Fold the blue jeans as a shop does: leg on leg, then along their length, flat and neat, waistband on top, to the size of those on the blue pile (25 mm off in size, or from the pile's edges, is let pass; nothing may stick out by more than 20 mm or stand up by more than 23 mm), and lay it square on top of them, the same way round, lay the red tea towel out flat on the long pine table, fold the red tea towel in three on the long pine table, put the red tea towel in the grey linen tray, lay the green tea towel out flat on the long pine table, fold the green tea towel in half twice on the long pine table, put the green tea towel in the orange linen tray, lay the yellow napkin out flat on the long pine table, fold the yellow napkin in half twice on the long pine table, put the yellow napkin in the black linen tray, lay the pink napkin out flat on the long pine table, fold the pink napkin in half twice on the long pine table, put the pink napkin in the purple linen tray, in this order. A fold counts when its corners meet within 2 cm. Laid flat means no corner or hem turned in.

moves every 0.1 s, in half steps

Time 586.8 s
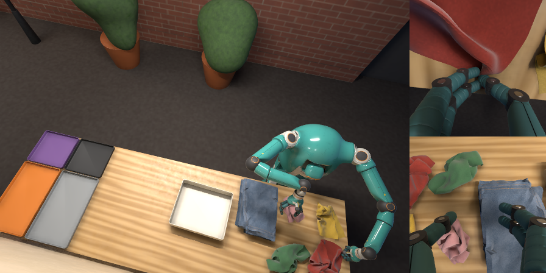C561 R652852314488587451403500523066t500458646i512541647m488541647e593809377 L763915259500600500516500599000t500509646i512495647m488501646e797834322

Lt500474486i500519489m500518489
Lt500474484i500522488m500518489
Lt500477486
hold
Lm500514492
hold
L502502501
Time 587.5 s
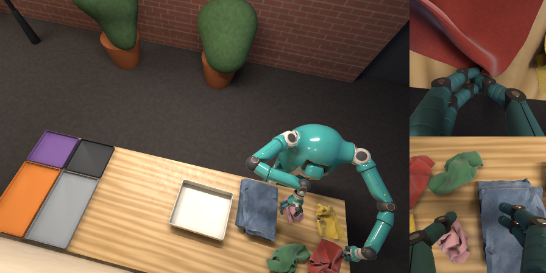C561 R652852314488587451403500523066t500458646i512541647m488541647e593809377 L763915259500600500516500599000t500503643i512495647m488505644e797834322

L502494501
L500484502
L498468500
L494458499
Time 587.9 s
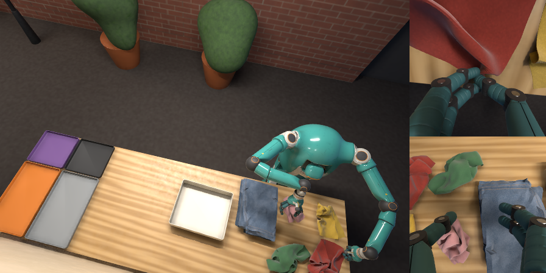C561 R652852314488587451403500523066t500458646i512541647m488541647e593809377 L763910259500600500516500599000t500503643i512495647m488505644e799831322

L491454498501496504500
L489456498501492506500
L484460500502490508500
L478464501502488510500
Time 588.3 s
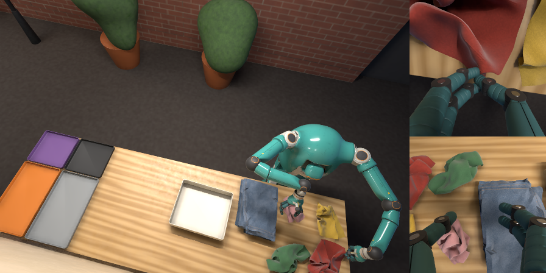C561 R652852314488587451403500523066t500458646i512541647m488541647e593809377 L760901259495600501510500599000t500503643i512496647m488505644e800827322

L482470500502490508500
L487478499501494506500
L494488499501496504500
L498498499
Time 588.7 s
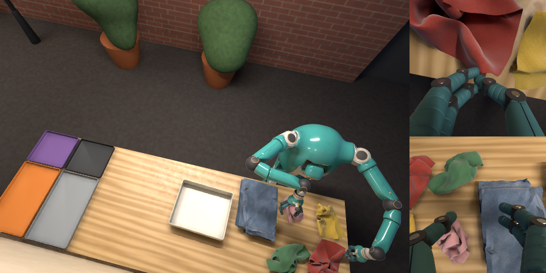C561 R652852314488587451403500523066t500458646i512541647m488541647e593809377 L757897259491600501506500600000t500503643i512496647m488505644e800825322

hold
L500502500
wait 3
L502502500
hold
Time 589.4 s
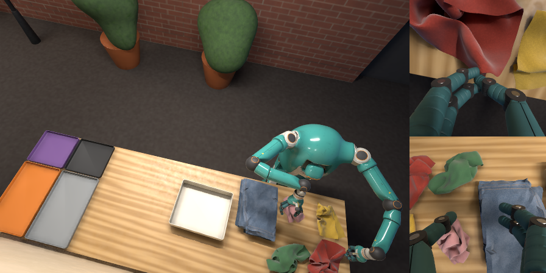C561 R652852314488587451403500523066t500458646i512541647m488541647e593809377 L757897259492600501506499600000t500503643i512496647m488505644e800825322

hold
hold
R500498500498498499500 L493490498498500500500
R498498500496496499500 L484478496494498501500
R497494503493492498500 L473460490492496502500
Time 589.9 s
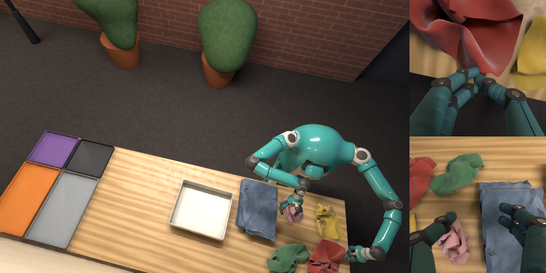C561 R652851314489586449402501521066t500458646i512541647m488541647e592809378 L755894258491600498504502600000t500503643i512496647m488505644e800824322

R499492502489490497500 L466446488490496502500
R499488502486486495500 L459430485487494505500
R500486502484484496500 L457420486485492506500
R499484502484484494500 L458414488485492506500
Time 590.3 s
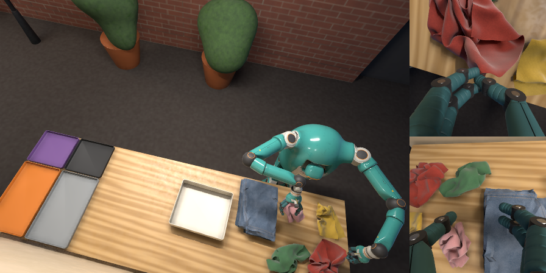C561 R652848314498580440401506511066t500458646i512541647m488541647e588809384 L746878255488598488500512599000t500503643i512496647m488505644e799818321

R499484502484484494500 L459414492485494506500
R499486502484484494500 L468414495483494508500
R499488502484484494500 L475412500482492511500
R497488503484484496500 L481410505483492514500
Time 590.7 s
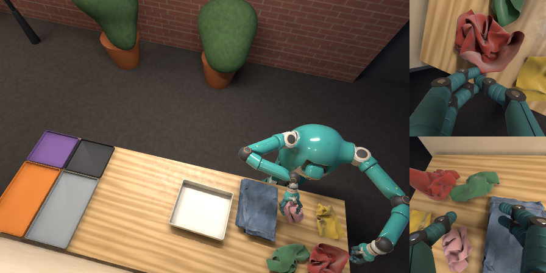C561 R652845315509572431401511498066t500458646i512541647m488541647e583810393 L740859254482595474493525597000t500503643i512496647m488505644e801809323

R497488503484484494500 L482410509484494518500
R497486503484484494500 L483408508484494520500
R497486503482484494500 L486408510484494520500e528466520
R499486502482484494500 L490406509484494520500e526466520
